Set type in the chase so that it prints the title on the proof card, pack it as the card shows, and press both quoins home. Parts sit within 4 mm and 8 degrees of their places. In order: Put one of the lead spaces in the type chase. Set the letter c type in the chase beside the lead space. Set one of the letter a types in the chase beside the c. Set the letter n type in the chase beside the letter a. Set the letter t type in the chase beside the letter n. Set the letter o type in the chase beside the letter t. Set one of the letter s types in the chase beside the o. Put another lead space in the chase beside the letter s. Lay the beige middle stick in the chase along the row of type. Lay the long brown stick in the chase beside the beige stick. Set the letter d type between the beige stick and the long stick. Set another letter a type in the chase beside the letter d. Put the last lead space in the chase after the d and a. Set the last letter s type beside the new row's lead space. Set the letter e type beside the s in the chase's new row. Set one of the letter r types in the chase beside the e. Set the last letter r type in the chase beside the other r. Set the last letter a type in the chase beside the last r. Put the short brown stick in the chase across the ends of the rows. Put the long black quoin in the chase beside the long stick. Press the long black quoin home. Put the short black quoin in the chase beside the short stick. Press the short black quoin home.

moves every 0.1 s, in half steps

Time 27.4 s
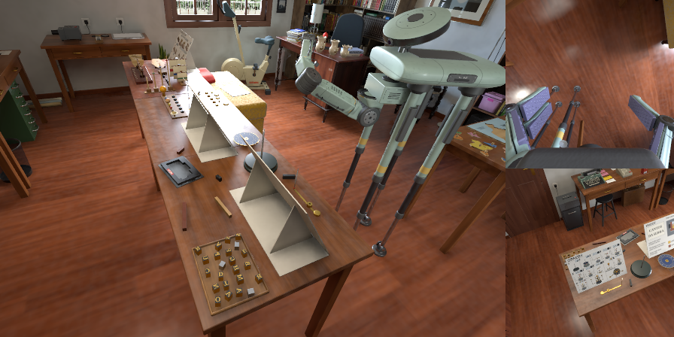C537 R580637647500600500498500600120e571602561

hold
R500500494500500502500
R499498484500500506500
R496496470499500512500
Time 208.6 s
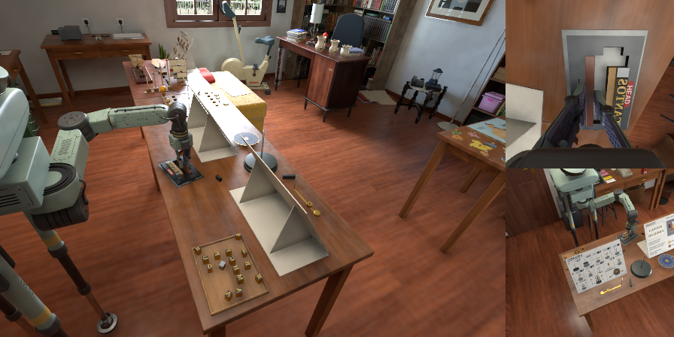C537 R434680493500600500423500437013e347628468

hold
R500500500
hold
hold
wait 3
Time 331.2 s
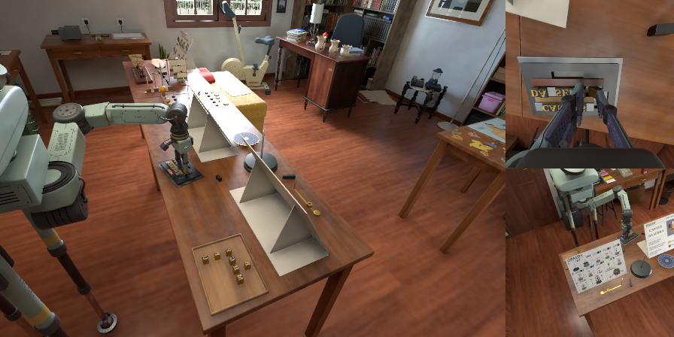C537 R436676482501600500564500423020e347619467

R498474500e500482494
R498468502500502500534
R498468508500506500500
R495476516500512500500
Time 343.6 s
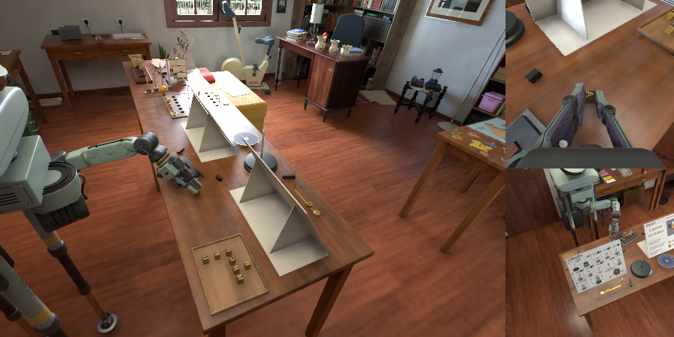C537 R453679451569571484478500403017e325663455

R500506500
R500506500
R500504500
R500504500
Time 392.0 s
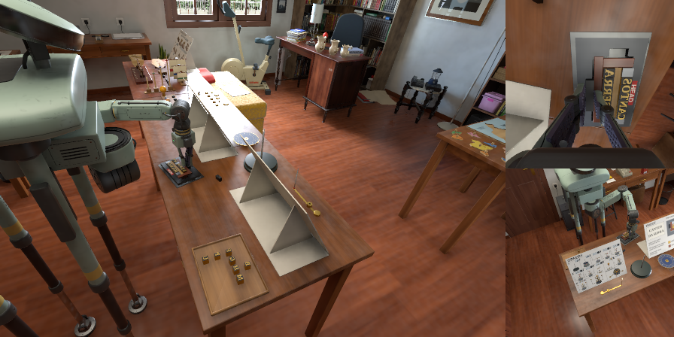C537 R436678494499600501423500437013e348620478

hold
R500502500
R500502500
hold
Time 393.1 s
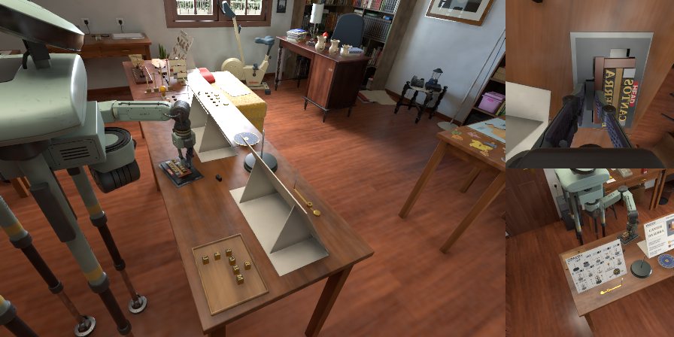C537 R436679494499600501423500437017e348620478

hold
hold
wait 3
R500496498498500498500
R500492498
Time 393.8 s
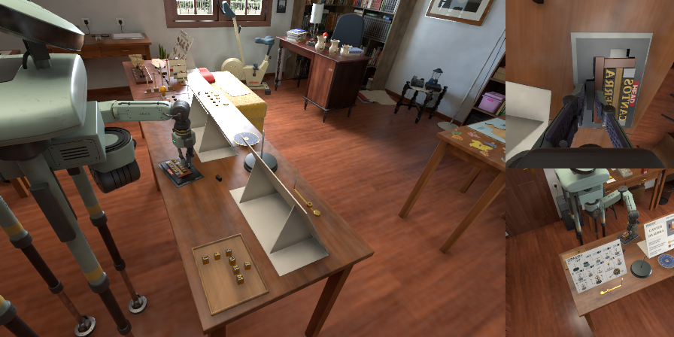C537 R436678494500600500423500437017e348620478

R500490500
R500492502
R498494502
R498496500
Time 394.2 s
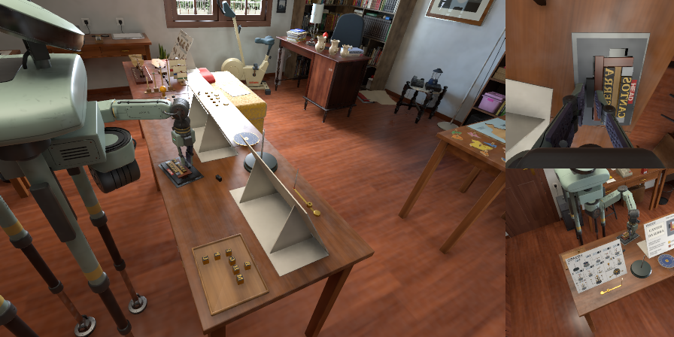C537 R436677495500600500423500437017e347620478

hold
R500498500
R500500500500500500482
R500500500
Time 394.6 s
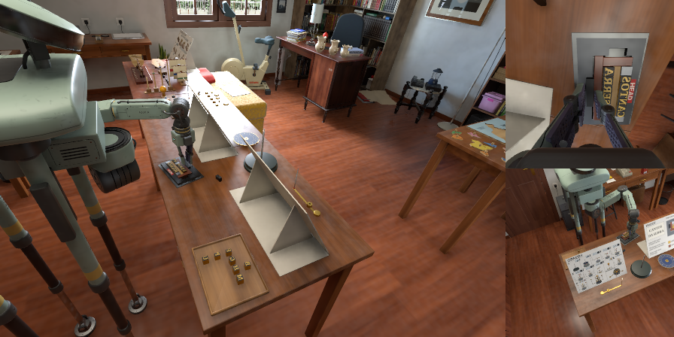C537 R436676495500600500423500437011e347620478

hold
hold
hold
hold
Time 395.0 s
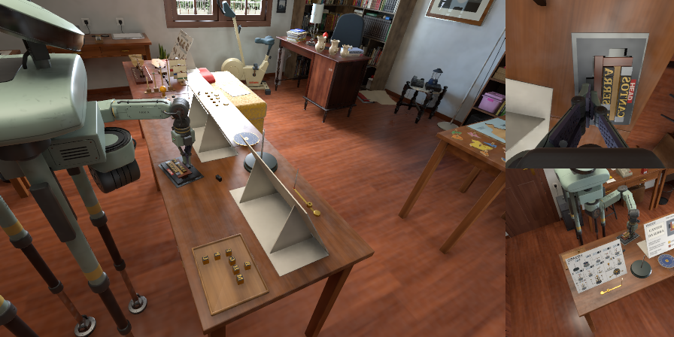C537 R436676495500600500423500437000e347620478

R498502500
hold
R500502500
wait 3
R500502500
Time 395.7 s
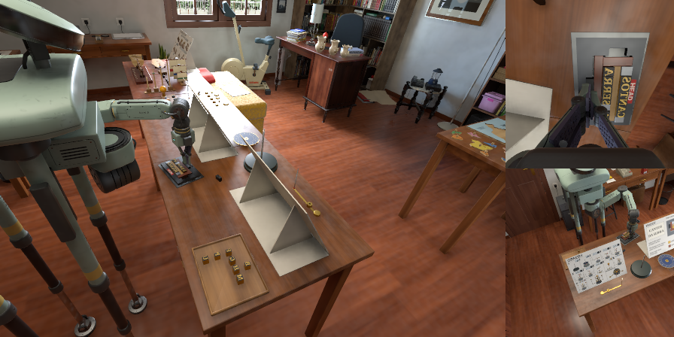C537 R436677495500600500423500437000e347620478

R500504500
R500504500
R500504500
R500504500e500494500
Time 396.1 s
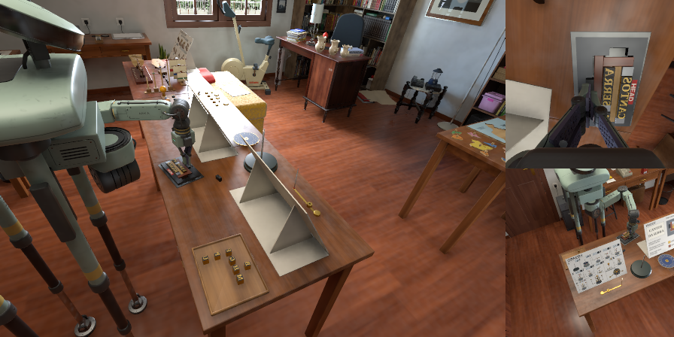C537 R436678495500600500423500437000e347620478

R500504500
R500504500
R500506500
R500504500
R500506500
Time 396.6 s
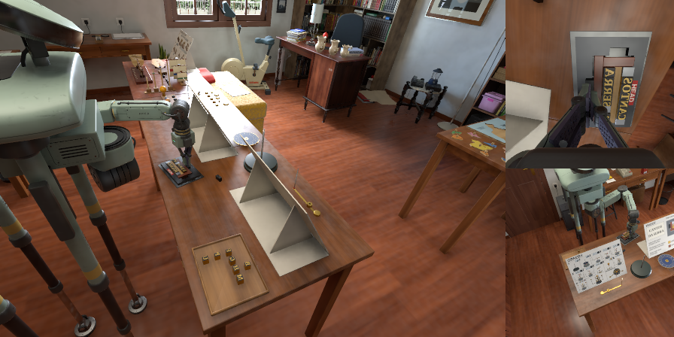C537 R436678495500600500423500437000e347620478

R500508500
hold
R500510500
R500512500
hold
R500514500
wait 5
R500508500
R500498500
R500482500
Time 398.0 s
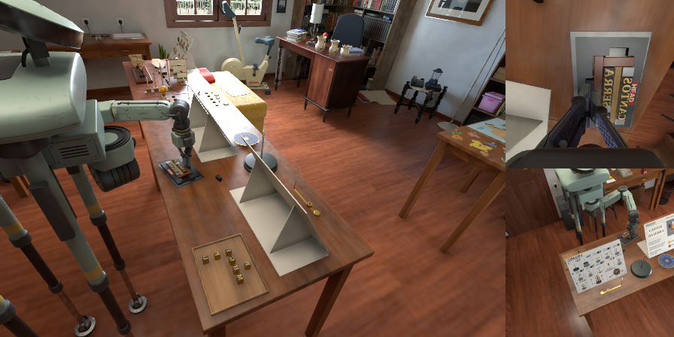C537 R436678495500600500423500437000e347620478

R502466500500500500523
R508460496
R519462491
R541476481500498500500e536478526
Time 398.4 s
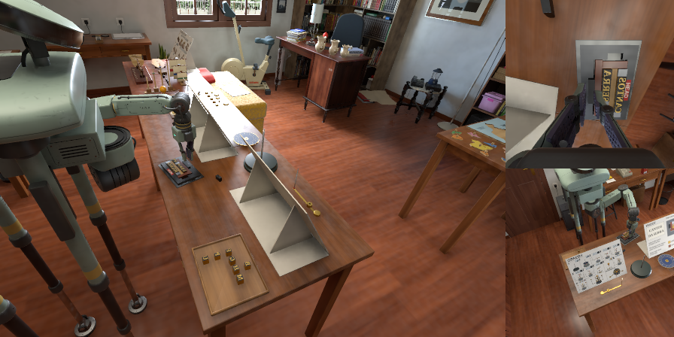C537 R439670493500600500423500437018e349617479

R562490472
R580498461500498500500
R587500457500496500500e583484547
R584500459500496500500
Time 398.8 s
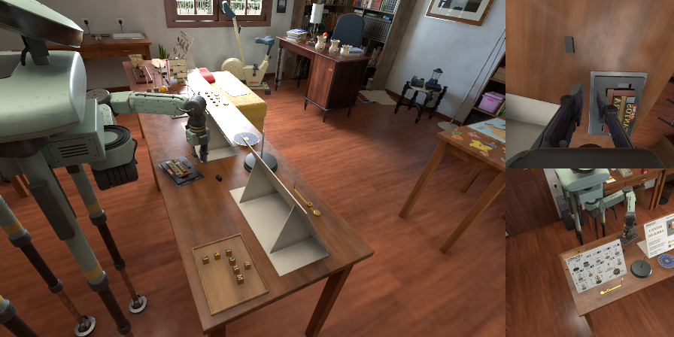C537 R455669485500600500424500435023e363613488

R578500461498496500500
R572500466
R562502470500498498500e565492522
R549510477500498498500
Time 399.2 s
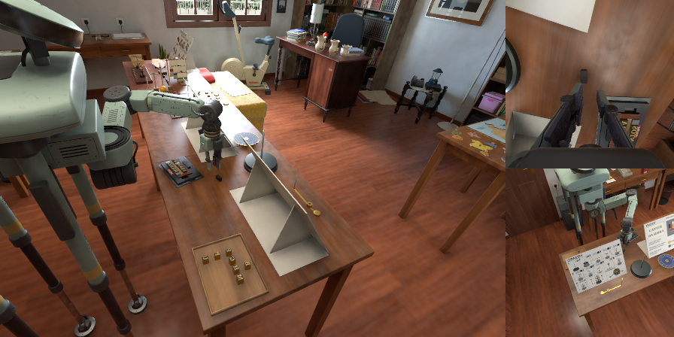C537 R470669478500600500426500433023e380611494

R533516486
R518526493
R506528498
R500524498
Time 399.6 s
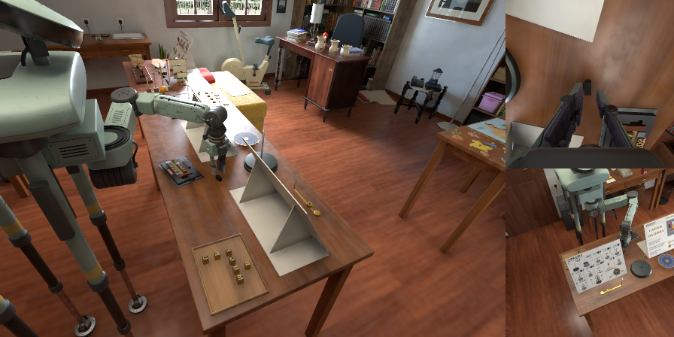C537 R473675477500600499426500433023e385613496

R500516500
R500508500
hold
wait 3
R502502500
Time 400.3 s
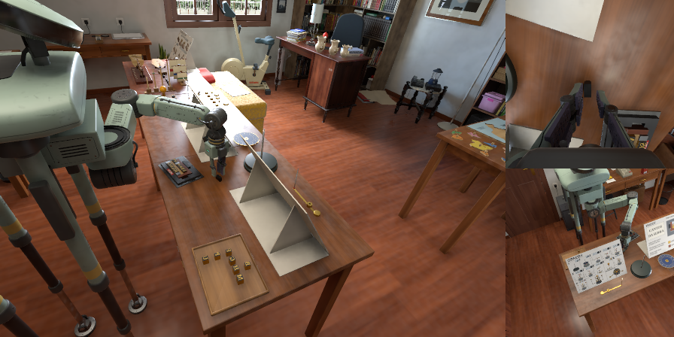C537 R473676477500600499426500433023e385614496

R504502502502498500500
R506504502
R506508502
R504510500
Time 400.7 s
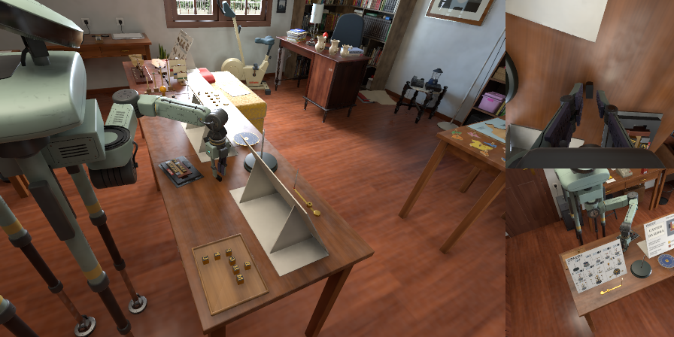C537 R474677477500600500426500432023e386615496

R500510500
R500510500
R500510500e502498500
R500510500
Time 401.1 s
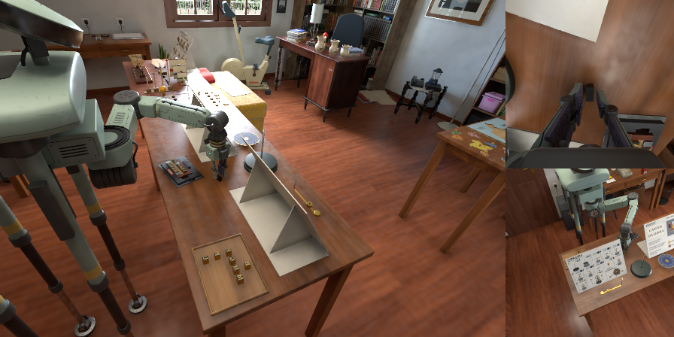C537 R474679477500600500426500432023e386615497

R500508500
R500508500
R500504500
hold
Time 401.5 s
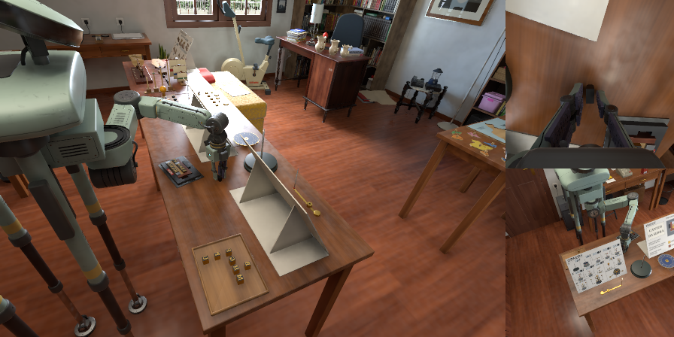C537 R474681477500600500426500432023e386616497

hold
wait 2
R500502500500500502486
hold
R500500500500500500500
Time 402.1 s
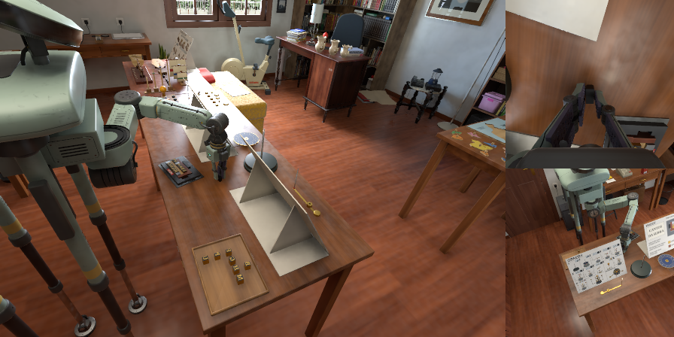C537 R474681477499600500426500432014e387616497

hold
hold
hold
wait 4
R500492500
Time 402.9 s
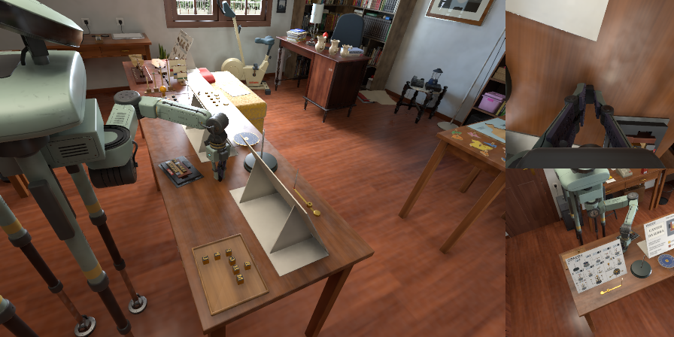C537 R474681477500600500426500432013e386616497

R500484500
R500472500
R500462500
R500454500
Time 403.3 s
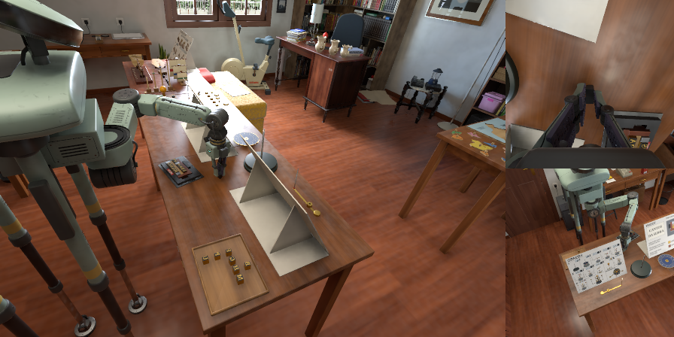C537 R474675477500600500426500432013e386613496

R496456500500496500500
R488468499500488500500
R482482499500478500500
R474494498498470500500
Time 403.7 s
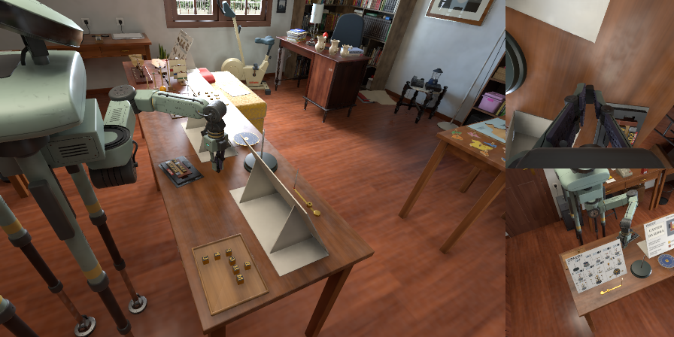C537 R472668477500600501433501426013e384610495

R472498498498464500500
R470500498500462500500e469488486
R468500498500462502500
R468500498500462502500
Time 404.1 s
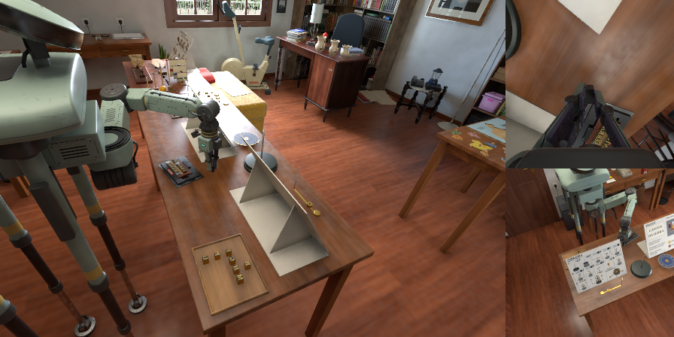C537 R465668476500600500455500411013e377609493

R468498498500460500500
R468500498500460500500
R468500498498462500500e467488482
R468500498498462500500
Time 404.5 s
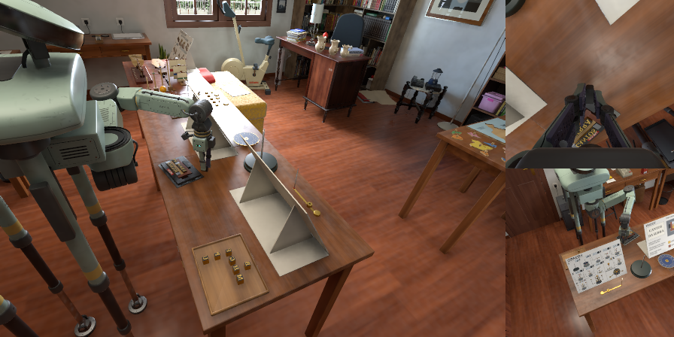C537 R459668476500600500482500402013e369607490

R468500498500462500500
R468498498500462500500
R468498498500462502500
R468500496500462502500e468486476
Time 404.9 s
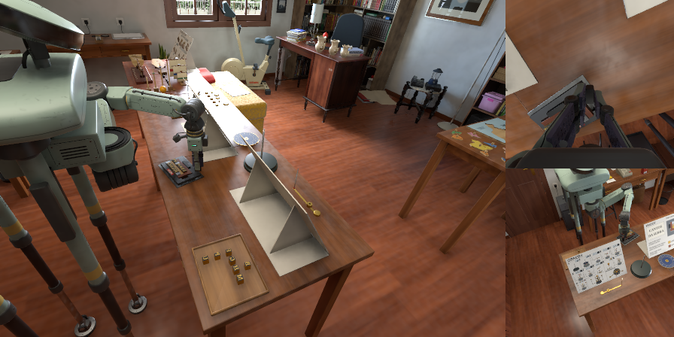C537 R452668475500600500510500401013e362605485

R468500496500462500500
R468500496500462500500
R470498498500462500500
R474500498500464500500
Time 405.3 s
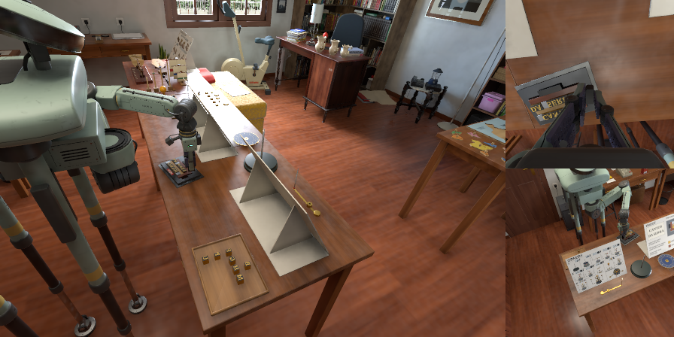C537 R445668475500600500538500407013e355603480

R476500497498468500500e475488480
R476500497500472500500
R478500499500476500500
R482502499500480500500
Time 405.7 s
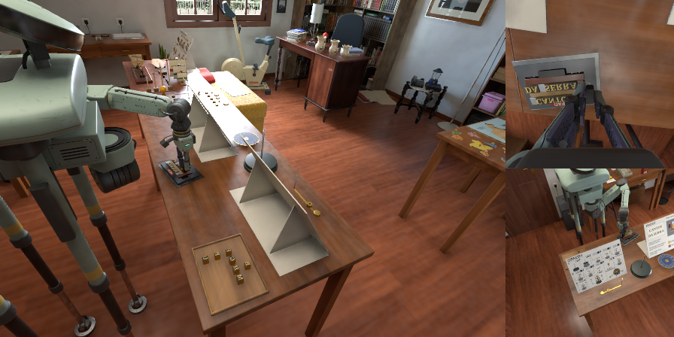C537 R440668474500600500557500418013e350601476

R488506499500484500500
R492516498500490500500
R496524500
R500522502
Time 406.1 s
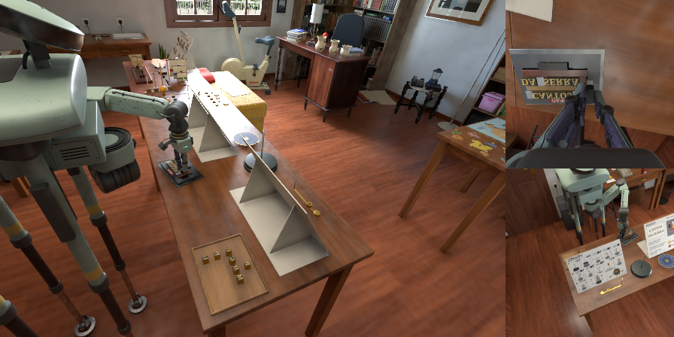C537 R438671474500600500563500422013e348603474

R500516502
R500508500
hold
hold
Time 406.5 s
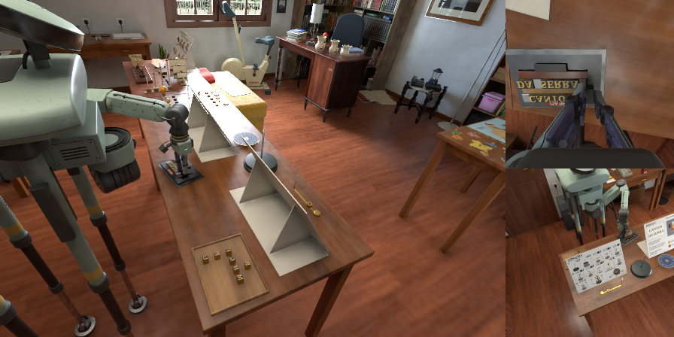C537 R438673474500600500563500422013e348604475

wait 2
R500500500500498500500
R498502498502498498500
R498504496
R498504496
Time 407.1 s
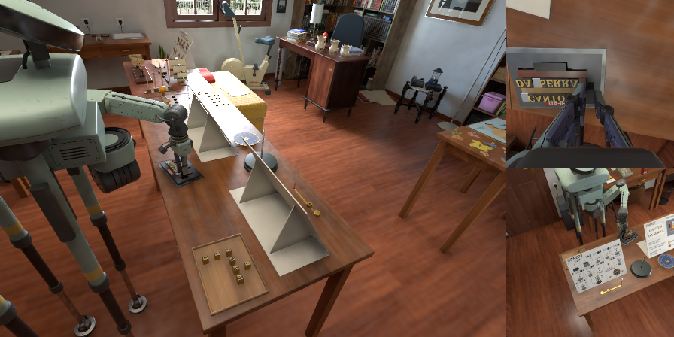C537 R438674474501600501564500423013e347604474

R500504498
R500506500
R500506500
R500504500
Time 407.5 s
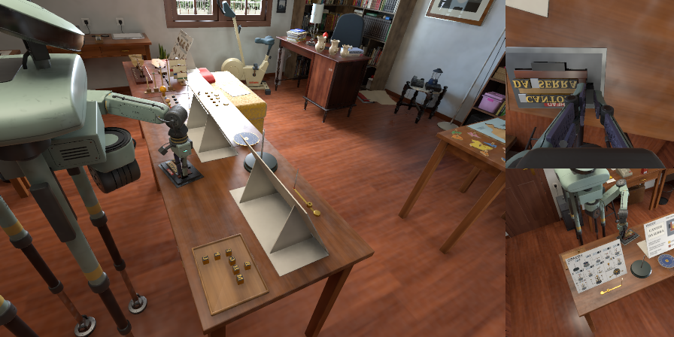C537 R438675474501600501563500423013e347605475

R500502500
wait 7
R500502500
R500504500
R500504500
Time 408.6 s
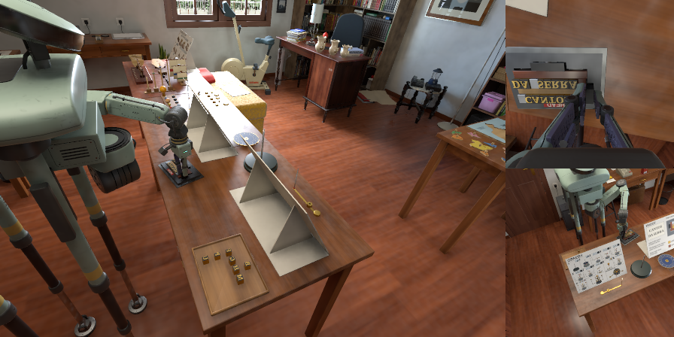C537 R438676474501600501563500423013e347605475

R500504500
R500504500e502494500
R500504500
R500504500
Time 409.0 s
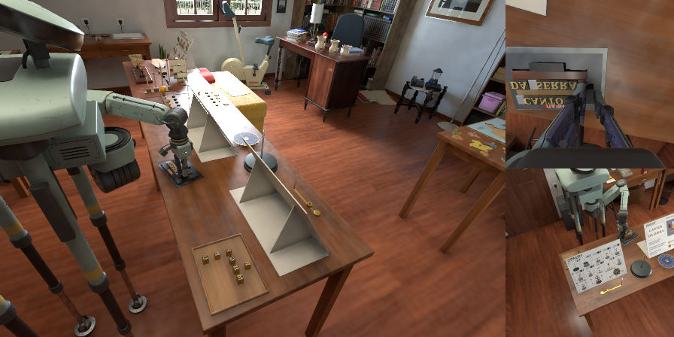C537 R438677474501600501563500423013e348604475

R500506500
R500506500
R500506500
R500504500
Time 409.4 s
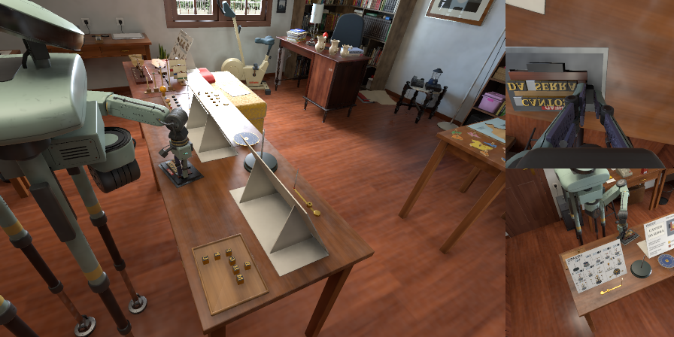C537 R438678474501600501563500423013e348605475

R500504500
hold
R500502500
hold
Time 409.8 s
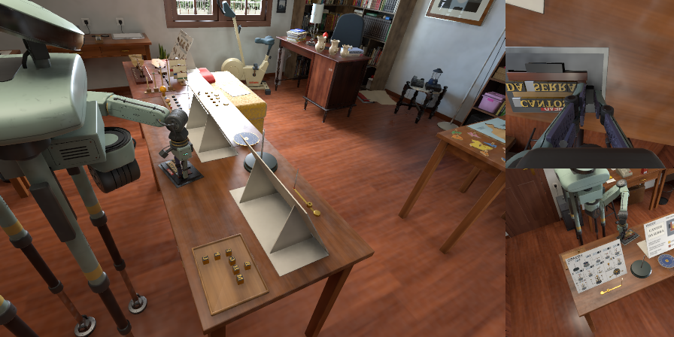C537 R438679474501600501563500423013e348605475

hold
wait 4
R500500498500500500514
R500500498500500500504
hold
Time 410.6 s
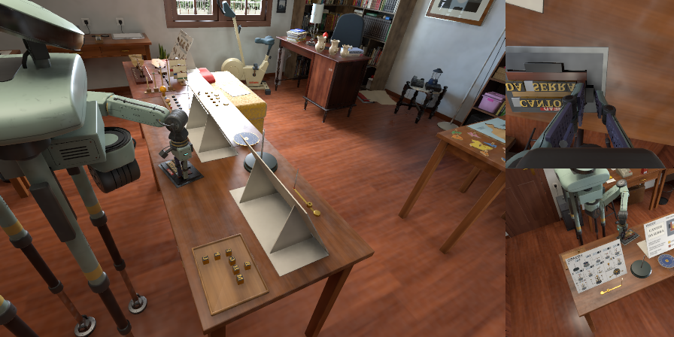C537 R438679474501600501563500423017e348606475

hold
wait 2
R500496500
R502492500
R502490500498500502500
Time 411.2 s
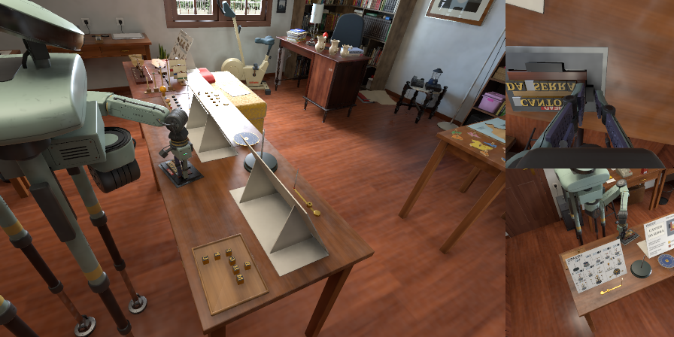C537 R438678474501600501563500423017e348605475

R500490500
R500492502498500502500
hold
hold
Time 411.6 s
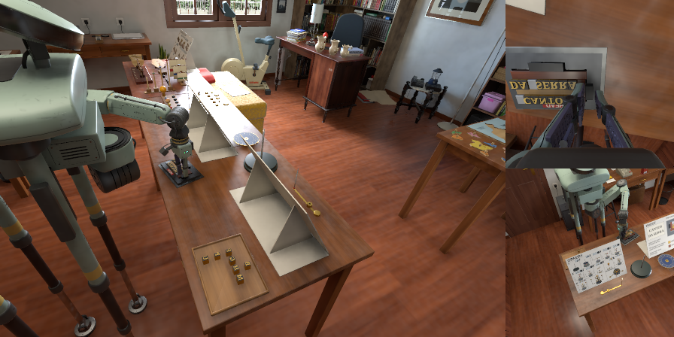C537 R438676474500600499563500423017e349604476

hold
R500500500500500500483
hold
hold
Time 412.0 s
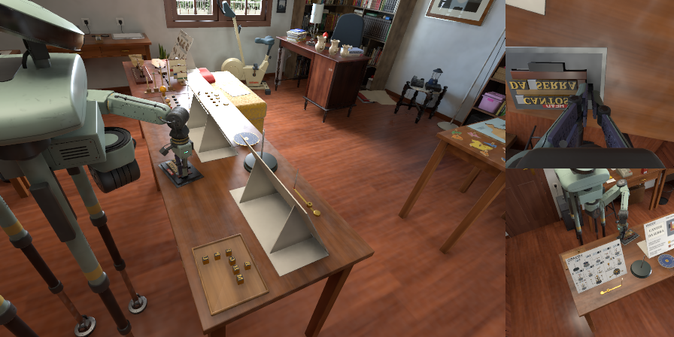C537 R438676474500600499563500423001e349604476

hold
hold
R498500502
hold
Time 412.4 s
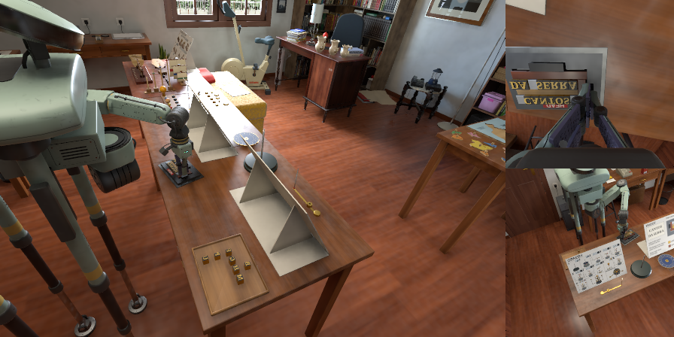C537 R438676474500600499563500423000e348604476

R500502500
hold
hold
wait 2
R500504500
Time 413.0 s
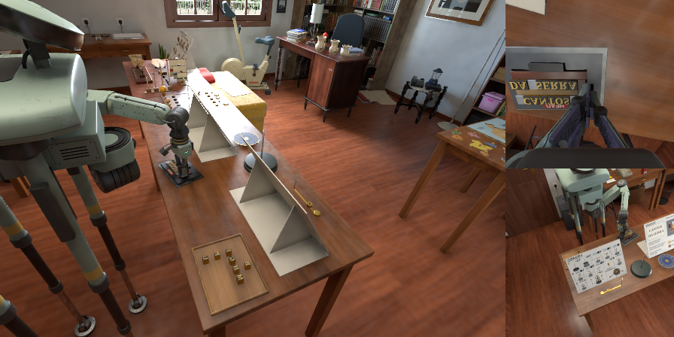C537 R438677474500600499563500423000e348605476

R500506500
R500506500
R500504500
R500504500
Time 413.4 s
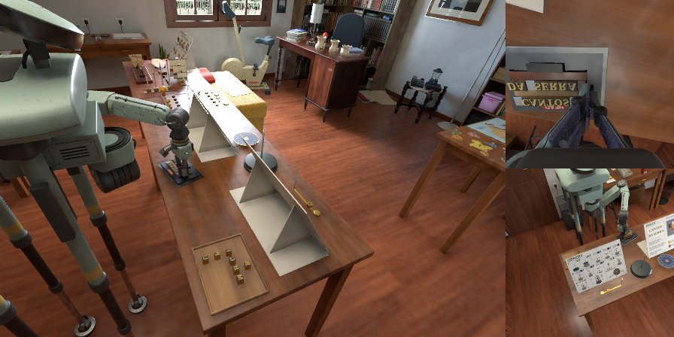C537 R438678474500600499563500423000e348605476

hold
R500504500
R500504500
R500504500
R500506498
